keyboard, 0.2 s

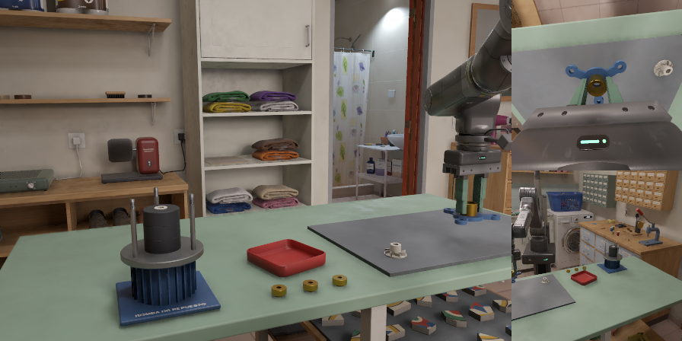R 448 223 885, 0 100 -1, -94 0 -34, 34. Camera 318, 0 16 99, 100 1 0

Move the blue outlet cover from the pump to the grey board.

> d3 f30 w1 x7
